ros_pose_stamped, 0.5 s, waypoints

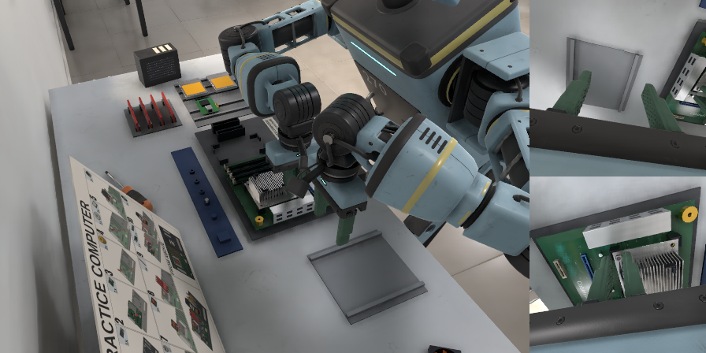R 410 105 73, 0 0 -100, 100 0 0, 14. L 432 292 153, 1 0 -100, 1 -100 0, 67. Base. Camera 739 734 732, -29 -69 -66, -92 40 -2
right_pose: {position: {x: 0.4099, y: 0.1048, z: 0.0725}, orientation: {x: -0.707, y: -0.707, z: -0.002, w: 0.001}}
right_gripper: {position: 0.0142}
left_pose: {position: {x: 0.4323, y: 0.2925, z: 0.1533}, orientation: {x: 1.000, y: 0.003, z: 0.003, w: 0.000}}
left_gripper: {position: 0.0666}
base: {forward: 0.0000, left: 0.0000, turn_left: 0.000}

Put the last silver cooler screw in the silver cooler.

right_pose: {position: {x: 0.4462, y: 0.0865, z: 0.1024}, orientation: {x: -0.707, y: -0.707, z: -0.001, w: 0.000}}
right_gripper: {position: 0.0192}
left_pose: {position: {x: 0.4322, y: 0.2925, z: 0.1533}, orientation: {x: 1.000, y: 0.003, z: 0.003, w: 0.000}}
base: {forward: -0.0001, left: -0.0001, turn_left: 0.000}
